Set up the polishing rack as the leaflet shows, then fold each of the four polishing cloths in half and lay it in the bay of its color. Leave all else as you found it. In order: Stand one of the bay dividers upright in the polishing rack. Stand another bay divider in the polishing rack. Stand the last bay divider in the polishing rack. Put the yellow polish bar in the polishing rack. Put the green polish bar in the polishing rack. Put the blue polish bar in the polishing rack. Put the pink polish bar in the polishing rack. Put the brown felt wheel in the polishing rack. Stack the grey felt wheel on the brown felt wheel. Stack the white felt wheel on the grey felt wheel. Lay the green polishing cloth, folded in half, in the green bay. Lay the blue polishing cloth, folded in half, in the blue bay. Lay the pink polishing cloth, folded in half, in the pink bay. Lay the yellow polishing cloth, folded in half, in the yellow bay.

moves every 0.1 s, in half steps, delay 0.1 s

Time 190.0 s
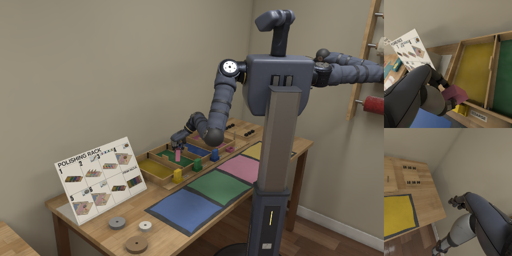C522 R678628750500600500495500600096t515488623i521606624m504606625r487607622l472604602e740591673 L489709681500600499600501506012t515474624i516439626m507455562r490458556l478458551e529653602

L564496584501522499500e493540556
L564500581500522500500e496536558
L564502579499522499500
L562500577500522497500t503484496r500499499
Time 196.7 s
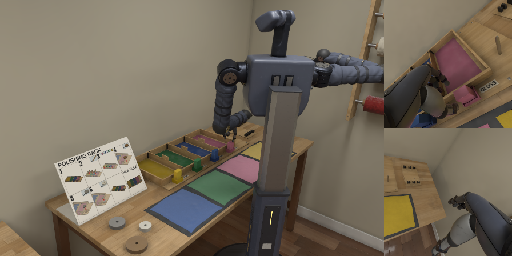C522 R678628750500600500495500600096t515488623i521606624m504606625r487607622l472604602e740591673 L568725764499600499577500436028t515483625i515423626m506456574r490460566l478460559e543672679

L415482427500490500500
L418488424500486500500
L423492421499484499500
L425494419499484501500
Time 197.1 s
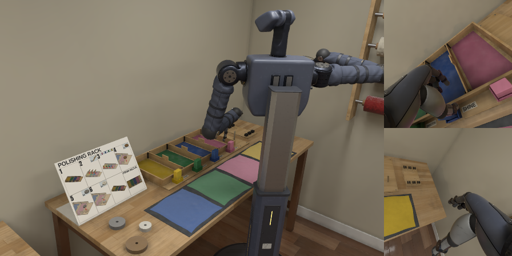C522 R678628750500600500495500600096t515488623i521606624m504606625r487607622l472604602e741591673 L548719746500600499582500443028t515483625i515423626m506456574r490460566l478460559e526673660

L426496421499484501500e448484426
L428496425500484500500e449478431
L429496426500484500500e455474430
L430496422499484501500e458470427
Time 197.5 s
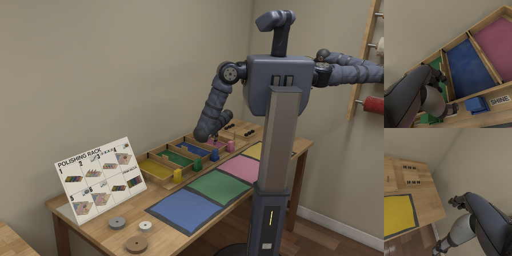C522 R678628750500600500495500600096t515488623i521606624m504606625r487607622l472604602e741591673 L532718729500600499589500454028t515483625i515423626m506456574r490460566l478460559e515668643

L430494416499484501500e459462423
L430494413500484500500e459454420
L431496412500484500500e460448421
L431496412500484500500e465442423
